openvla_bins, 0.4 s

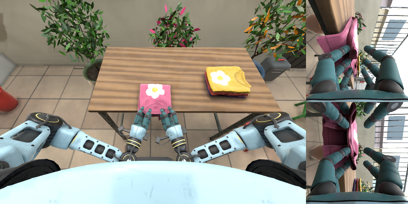R 61 51 579, -31 -81 50, 0 -53 -85, 30, tips 19 -23 131, 19 23 131, -19 24 131, -19 -23 131. L -33 52 580, 32 -81 50, 0 -52 -85, 30, tips 19 23 131, 19 -23 132, -19 -23 131, -19 23 131. Base. Head 0 60. Camera 569, 0 -49 -87

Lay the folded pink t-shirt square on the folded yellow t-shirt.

126 137 121 132 127 129 68 128 128 128 128 128 128 128 128 128 128 128 128 127 138 121 131 127 127 69 128 128 128 128 128 128 128 128 128 128 128 128 128 128 128 128 128
